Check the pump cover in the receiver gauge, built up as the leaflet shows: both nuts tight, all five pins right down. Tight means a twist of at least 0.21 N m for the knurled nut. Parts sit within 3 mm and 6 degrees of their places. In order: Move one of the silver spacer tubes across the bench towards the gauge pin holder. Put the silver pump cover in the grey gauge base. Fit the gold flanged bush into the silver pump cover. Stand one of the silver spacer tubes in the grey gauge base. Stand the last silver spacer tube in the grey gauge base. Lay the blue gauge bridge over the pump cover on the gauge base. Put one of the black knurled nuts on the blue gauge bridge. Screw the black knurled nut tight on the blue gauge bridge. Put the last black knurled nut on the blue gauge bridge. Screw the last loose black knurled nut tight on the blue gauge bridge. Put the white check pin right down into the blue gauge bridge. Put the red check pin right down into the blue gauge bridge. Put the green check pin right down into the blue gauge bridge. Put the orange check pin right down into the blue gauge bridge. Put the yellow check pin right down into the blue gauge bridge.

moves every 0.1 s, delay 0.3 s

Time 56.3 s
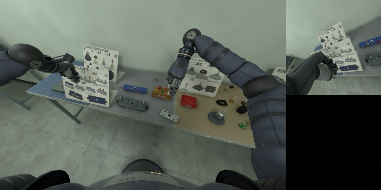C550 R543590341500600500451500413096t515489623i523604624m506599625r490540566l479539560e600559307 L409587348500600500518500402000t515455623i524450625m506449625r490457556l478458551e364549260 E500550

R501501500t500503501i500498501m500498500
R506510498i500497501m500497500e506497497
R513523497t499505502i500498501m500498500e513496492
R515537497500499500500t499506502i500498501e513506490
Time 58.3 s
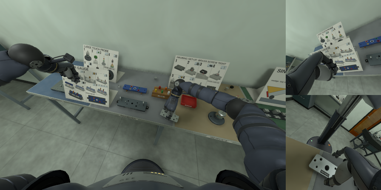C550 R550657339500600500452500412081t515499624i523595627m506595625r490540566l478539560e598584302 L409588348500600500518500402000t515455623i524450625m506449625r490457556l478458551e365549260 E500550

Ri500497500r500500501
Ri500496500
Rt500506501i500497501m500497500r500500499l500500499
R501501500t500499500i500499500m501500500l499500500
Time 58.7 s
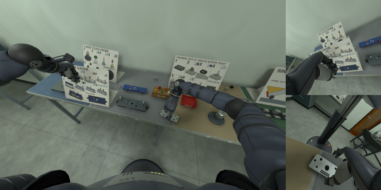C550 R550657340500600500452500412082t515500625i524599625m506594625r490540566l479539560e598584302 L409588348500600500518500402000t515455623i524450625m506449625r490457556l478458551e364549260 E500550

R501509500t500499500i500499500
R500520500500499501500m500501500
R500524500l501500500
R501520500l501500500
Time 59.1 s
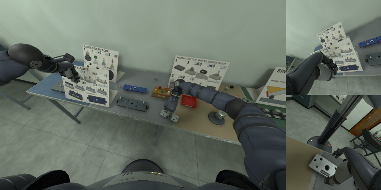C550 R550658340500600500452500412079t515501625i524596626m507594625r490540566l479539559e598584302 L409587348500600500518500402000t515455623i524450625m506449625r490457556l478458551e364549260 E500550

R501512500
hold
Rt500498500i500502500
Rt500504500i500499500m500497500
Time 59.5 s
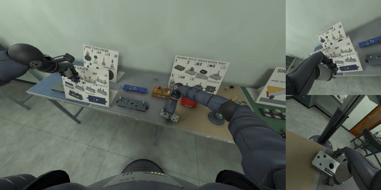C550 R551667340499600500453499412080t515500625i524595626m506594625r490540566l479539560e594588302 L409588348500600500518500402000t515455623i524450625m506449625r490457556l478458551e365549259 E500550

Rt500513501i500494501m500493500r500501498l500500498
Rt501523500i499489501m500489499r500500497
Rt501526499i499488500m500487499r500500497l501500497
Rt501523498i499489500m500489499r500500497
Rt501520495i500487498m500487498r500500497l501501497
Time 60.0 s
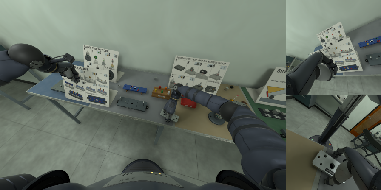C550 R551667340499600500453500412076t515502625i524593626m506592625r490540565l479539559e594588302 L409588348500600500518500402000t515455623i524450625m506449625r490457556l478458551e365549260 E500550

Rt501521495i500487498m500485498r500500497
Rt501522495i500486498m500484498r500500497l500500498
Rt501525494m499484497r500501497l500500498
R500500500t501525495l500500498
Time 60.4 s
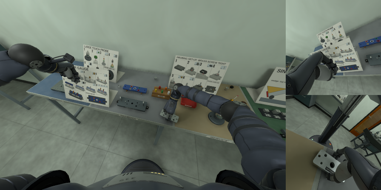C550 R551667340500600500453500412053t515515625i523584626m506583625r490540561l479540555e595588302 L409588348500600500518500402000t515455623i524450625m506449625r490457556l478458551e365549260 E500550

R501488500r500501498l500501498
R501471501e512484500
R500454501500507500500e521477497
R498445500500517500500m500486497r499501499l500501499e526477493
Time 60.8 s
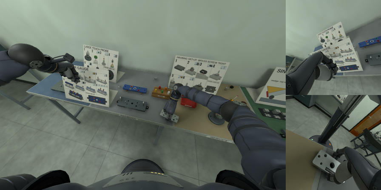C550 R551666340500600500453500412053t515514624i524582626m506582625r490541558l479540553e594588302 L409587348500600500518500402000t515455623i524450625m506449625r490457556l478458551e365549260 E500550

R495446501500525500500e527481488
R491452502500530500500e525482487
R486460504499533501500e520485489
R481466507499533501500
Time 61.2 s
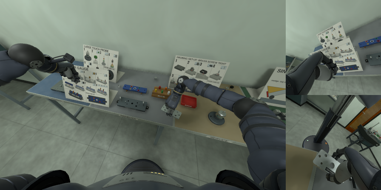C550 R550647340500600501439500420053t515514625i524582625m506582625r490542557l479541551e603581300 L409588348501600500518500402000t515455623i524450625m506449625r490457556l478458551e365549259 E500550

R475474510500533500500
R469481512500533500500
R464488514500533500500
R458494515500533501500e492496509
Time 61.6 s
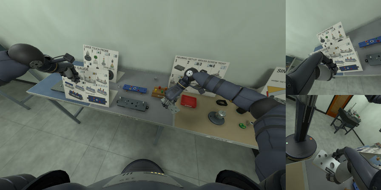C550 R543631342500600500410500457052t515514625i524582625m506582625r490542556l478541551e611574295 L409588348500600500518500402000t515455623i524450625m506449625r490457556l478458551e364549259 E500550

R454499517500533501500
R452501518500533500500
R452501518500533500500
R453500517501533500500
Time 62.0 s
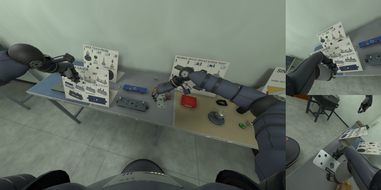C550 R527627348500600500400500505052t515514625i524582625m506582625r490542556l478541551e610572297 L409587348500600500518500402000t515455623i524450625m506449625r490457556l478458551e364549260 E500550

R454500516501533500500
R456500516501533500500
R458501517501534499500
R459502517501534499500
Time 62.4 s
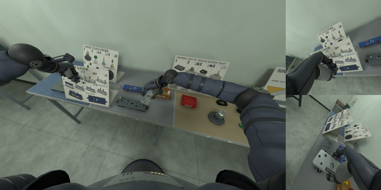C550 R507627356500600499414500551052t515514625i524582625m506582625r490542556l478541551e600571305 L409587348500600500518500402000t515455623i524450625m506449625r490457556l478458551e365549259 E500550

R463506515501534499500
R468511512501533499500
R474516509501533499500e449512505
R479521508501534499500t502526495m500485497r500501499e449512501
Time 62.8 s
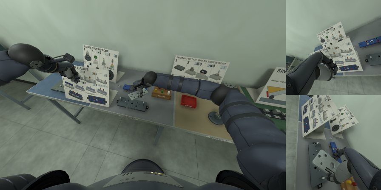C550 R489628362500600499449501586052t515514625i524582625m506582625r490542556l478541551e581574313 L409587348500600500518500402000t515455623i524450625m506449625r490457556l478458551e364549259 E500550

R485527506501534499500e451515497
R490532504501533499500e454518492
R495536502501524499500e465519490
R498537500500513499500e477517490
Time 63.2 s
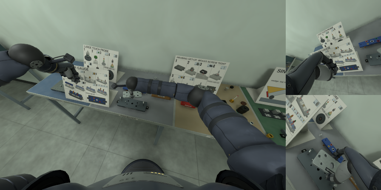C550 R479636366499600499495501600052t515514625i524582625m507581625r490542556l478541551e560580315 L409588348500600500518500402000t515455623i524450625m506449625r490457556l478458551e365549260 E500550

R501532500500505499500e486514492
R500523500e491509494
R500512500
hold
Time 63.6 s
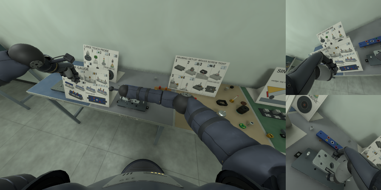C550 R477651367500600499525501597052t516514625i524582625m507581625r490543556l478541551e545587312 L409588348501600500518500402000t515455623i524450625m506449625r490457556l478458551e365549259 E500550

hold
hold
hold
hold
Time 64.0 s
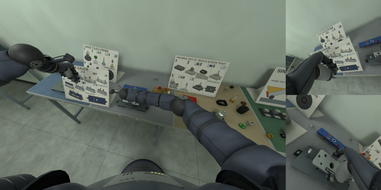C550 R476656367500600499525501597052t516514625i524582625m507581625r490543556l478541551e543590310 L409588348500600500518500402000t515455623i524450625m506449625r490457556l478458551e365549259 E500550

hold
R500501498
R500503497500499499500
R501504496
R501503497501499499500
R501504497
R500504496500499499500
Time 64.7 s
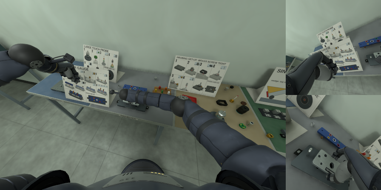C550 R477656367501600499524500597052t516514625i524582625m507581625r490543556l478541551e543590310 L409588348501600500518500402000t515455623i524450625m506449625r490457556l478458551e365549259 E500550

R500502497
R500501499500500499500t503526495i498488499m499485496
R500501500
R500502500
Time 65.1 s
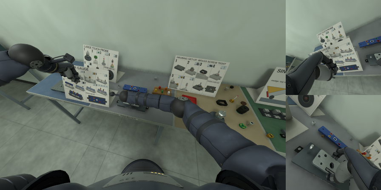C550 R477658366502600500523499597052t516514625i524582625m507581625r490543556l478541551e543591309 L409588348500600500518500402000t515455623i524450625m506449625r490457556l478458551e364549259 E500550

R500503499
R501503498
R501503498
R500503499
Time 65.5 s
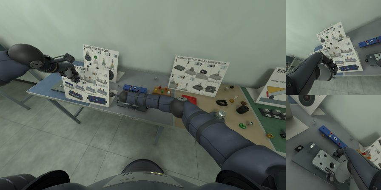C550 R477659366503600500523499597052t516514625i523582626m506581625r490543556l478541551e542592309 L409588348500600500518500402000t515455623i524450625m506449625r490457556l478458551e365549259 E500550

R500504499
R501498499
hold
R500497499
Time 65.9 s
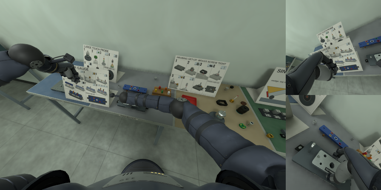C550 R477660366503600500523499597052t516514625i523582626m506581625r490543556l478541551e542592309 L409588348501600500518500402000t515455623i524450625m506449625r490457556l478458551e365549259 E500550

hold
hold
hold
R500499500
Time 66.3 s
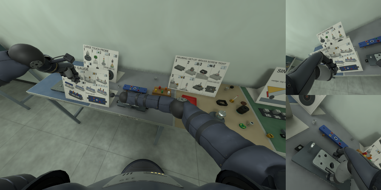C550 R477660365503600500523499597052t516514625i523582626m506581625r490543556l478541551e542592309 L409588348500600500518500402000t515455623i524450625m506449625r490457556l478458551e365549259 E500550

R499499500
hold
R499499498
R500499498
R502499498
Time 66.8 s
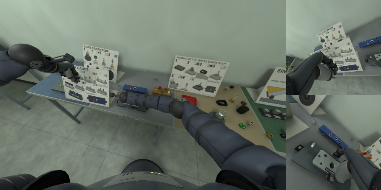C550 R477660366503600500523499597052t516514625i523582626m506581625r490543556l478541551e541592309 L409588348500600500518500402000t515455623i524450625m506449625r490457556l478458551e364549259 E500550

R502499499
R502499500t502525495m500484496
R501499501
R500500501
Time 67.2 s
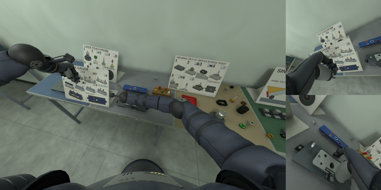C550 R477660365503600500523499597052t516515625i523582626m506582625r490543556l478541551e542592308 L409588348500600500518500402000t515455623i524450625m506449625r490457556l478458551e365549259 E500550

R499500500
R498499500
R499499499
R500499499
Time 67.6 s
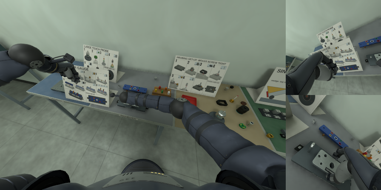C550 R477660366503600500523499597052t516514625i523582626m507581625r490543556l478541551e542592309 L409588348500600500518500402000t515455623i524450625m506449625r490457556l478458551e365549260 E500550

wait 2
R500500499
R500501499
R500502499
R500502499
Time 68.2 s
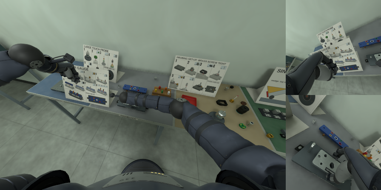C550 R477661366503600500523499597052t516514625i523582626m507581625r490543556l478541551e541592308 L409588348500600500518500402000t515455623i524450625m506449625r490457556l478458551e365549259 E500550

R500501499
hold
hold
R500501499t500513498i500494500m500492498
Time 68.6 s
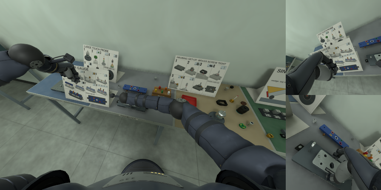C550 R477662366503600500523499597052t516514625i523582626m507581625r490543556l478541551e541593308 L409588348500600500518500402000t515455623i524450625m506449625r490457556l478458551e365549259 E500550

Rt501500500i500499500m500499500
Rt500499500i500502500m500501500
Rt500497500i500503500m500502500
R500501500t500497500i500503500m500503500
Rt500490500i500507500m500508500r500499502l500499502
Rt500487500i500507500m500509501r500498506l501497503
Rt500487499m500504500r500499504l500498505
Rt500496499r500499503
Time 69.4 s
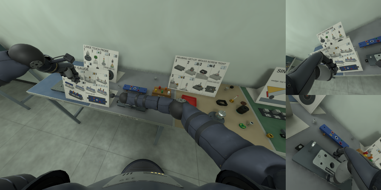C550 R477662366503600500523499597059t515512624i523586626m507585625r490543556l478541551e541593308 L409588348500600500518500402000t515455623i524450625m506449625r490457556l478458551e364549260 E500550

Rt500501500i500500499r500499505l500500502
R500491500t500503500m499499500l501500502
R499474499i500499500r500500504
R500458500500501500500l501500502
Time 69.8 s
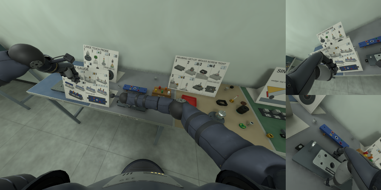C550 R477662366503600500523499597077t515500624i523592626m507591625r490541561l478539556e541593308 L409588348500600500518500402000t515455623i524450625m506449625r490457556l478458551e365549260 E500550

R502449500500502500500l500500502e511478512
R510447498500504500500t500501500e516476513
R523451495500506500500e525480511
R536460492500507500500e535486508
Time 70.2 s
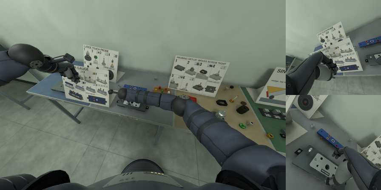C550 R477646365503600500525499597073t515502624i523591626m506590625r490540566l479539558e545587312 L409588348501600500518500402000t515455623i524450625m506449625r490457556l478458551e365549260 E500550

R546469489500507500500e543491504
R552477488499507500500i500499500e548494499
R553483487499506500500e549496495
R553488488499505500500e549497492
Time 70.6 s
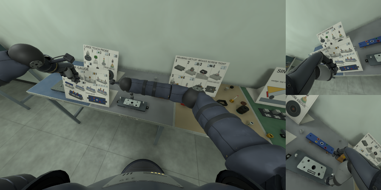C550 R488630363502600501532498595073t516503624i523591626m506590625r490540566l479539559e554581315 L409588348501600500518500402000t515455623i524450625m506449625r490457556l478458551e365549260 E500550

R554492489499504500500e549496489
R555493489499504500500
R557495488500504500500
R558497488500504500500
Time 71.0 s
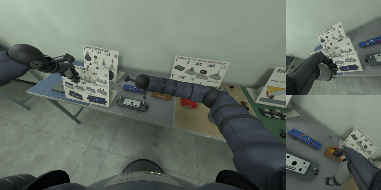C550 R513622358502600501540499592072t516503624i523590626m506590625r490540566l479539559e580579312 L409588348501600500518500402000t515455623i524450625m506449625r490457556l478458551e365549260 E500550

R557497489500503500500e548493473
R556498488499503500500t499501501e546491470
R555499487499503500500e543490467
R555500487499504500500t500501500e539490465
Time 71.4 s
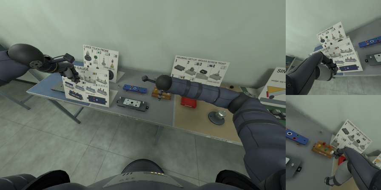C550 R534621353501600501545499589072t516503624i523590626m506590625r490540566l479539559e596578305 L409588348501600500518500402000t515455623i524450625m506449625r490457556l478458551e364549260 E500550

R554500488500504500500e536489463
R554501488500504500500e534488460
R555501489500504500500e531486458
R556500489500504500500i500499500m501499500e528485456
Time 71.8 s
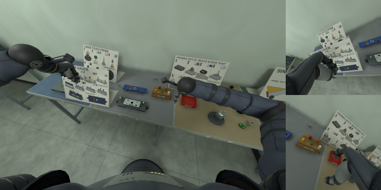C550 R558620348501600500549499587071t515504625i523590626m506590625r490540566l479539559e615574291 L409588348501600500518500402000t515455623i524450625m506449625r490457556l478458551e364549260 E500550

R556499488500504500500e524482456
R556499487500505500500
R556501488500505500500
R556501488500504500500t500501500
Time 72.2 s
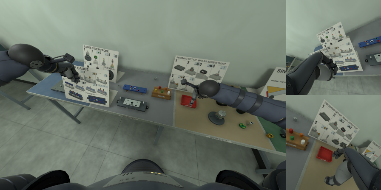C550 R581621344501600500554499584071t515504624i523590626m506590625r490540566l479539559e629568273 L409588348501600500518500402000t515455623i524450625m506449625r490457556l478458551e364549260 E500550

R556500487500504500500
R555498487500504500500
R554498488500504500500
R554498489500504500500
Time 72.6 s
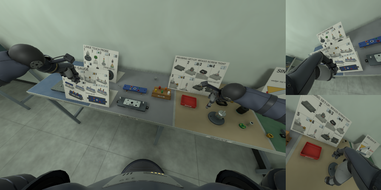C550 R606621338501600500560500580070t515505624i523589626m507590625r490540566l479539559e637560255 L409588348501600500518500402000t515455623i524450625m506449625r490457556l478458551e364549260 E500550

R555498489500505500500
R556499489500505500500i500499500m500499500
R556500489501504500500
R556500487500504500500
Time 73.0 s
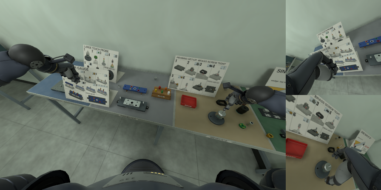C550 R632620333500600500565500576070t515505624i523589626m507590625r490540566l479539559e639552239 L409588348501600500518500402000t515455623i524450625m506449625r490457556l478458551e364549260 E500550

R556501486500504500500e500498488
R556501486500505500500e499499492
R556502487501505500500e500500497
R554503487500504500500
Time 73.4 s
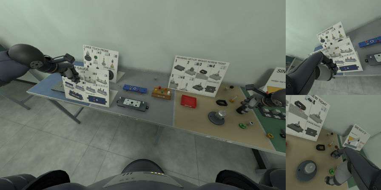C550 R653620328500600500569500572069t515505624i523588626m507589625r490540566l479539559e639548234 L409588348501600500518500402000t515455623i524450625m506449625r490457556l478458551e364549260 E500550

R550500489500504499500
R542500491500503499500
R531500494501502500500
R519500496500502500500
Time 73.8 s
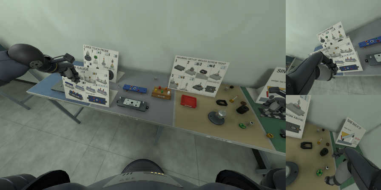C550 R677621323499600500574501568069t515505624i523588626m507589625r490540566l479539559e639548232 L409588348501600500518500402000t515455623i524450625m506449625r490457556l478458551e364549260 E500550

R508499498
hold
hold
hold
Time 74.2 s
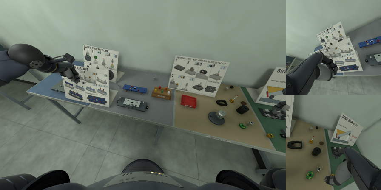C550 R689621321499600500576501565069t515505624i523588626m507589625r490540566l479539559e639550234 L409588348500600500518500402000t515455623i524450625m506449625r490457556l478458551e364549260 E500550

B500500496
B500500484
B500500466
R502501498 L502500500 B500500450
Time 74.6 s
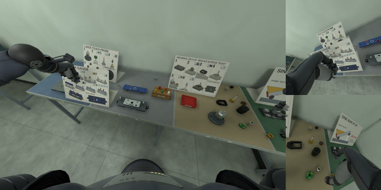C550 R689621321499600500576500565069t515505624i523588626m507589625r490540566l479539559e639550234 L409588348500600500518500402000t515455623i524450625m506449625r490457556l478458551e364549260 E500550

R503501497 L503499500 B500500439
B500500434
L501499500 B500500434
B500500439
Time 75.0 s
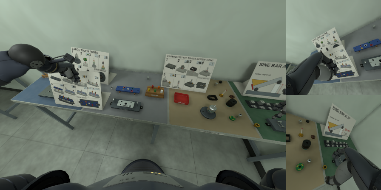C550 R689621320500600500576500565069t515505624i523588626m507589625r490540566l479539559e639550237 L409588349501600500518500402000t515455623i524450625m506449625r490457556l478458551e364549256 E500550

B500500449
B500500463
R499500501 B500500480
R498500501 L498500500 B505500494
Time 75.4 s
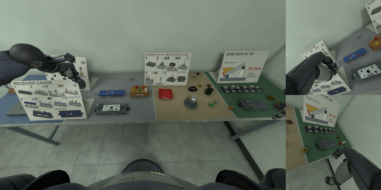C550 R689621320499600500576500565069t515505624i523588626m507589625r490540566l479539559e638549236 L410587349500600500518500402000t515455623i524450625m506449625r490457556l478458551e364549257 E500550

R497499502 L497501499 B518500501
B534500502
B544500502
B546500502
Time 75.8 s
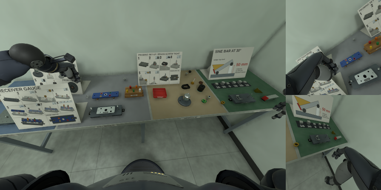C550 R689621321499600501576500565069t515505624i523588626m507589625r490540566l479539559e638550234 L409587349500600501518501402000t515455623i524450625m506449625r490457556l478458551e364549260 E500550

R501502504 B540500501
L500498497 B526500501
B510500504
B501500515
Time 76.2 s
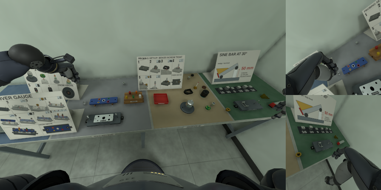C550 R688621320499600500576501565069t515505624i523588626m507589625r490540566l479539559e639549230 L409588348500600500518500402000t515455623i524450625m506449625r490457556l478458551e364549255 E500550

B499500529
R498499501 B499500537
L498503505 B500500533
B500500517
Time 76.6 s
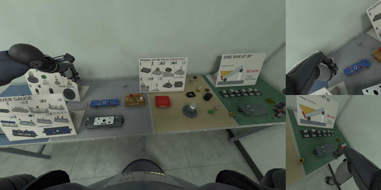C550 R689621321499600500576500565069t515505624i523588626m507589625r490540566l479539559e639550233 L409587349500600500518500402000t515455623i524450625m506449625r490457556l478458551e365549262 E500550

R502500498 L501500500
R503500495501500500500
R502500496
hold
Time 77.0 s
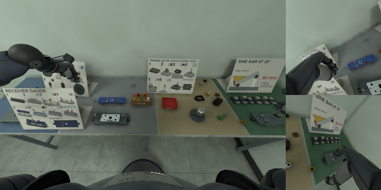C550 R689621321500600499576501565069t515505624i523588626m507589625r490540566l479539559e639550233 L409588348501600500518500402000t515455623i524450625m506449625r490457556l478458551e365549258 E500550

hold
L499501502
hold
hold
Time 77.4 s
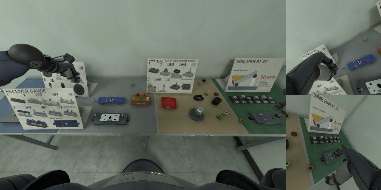C550 R689621321500600501576500565069t515505624i523588626m507589625r490540566l479539559e638549234 L409587349500600501518501402000t515455623i524450625m506449625r490457556l478458551e364549260 E500550

R494506508t500504500i500497500m500497500
R486514517t500505500i500499500m500498500
R485528519t500513500i500495500m499494500r500500498l500501499
R490538514t500505500m500495500r500500501l500500501
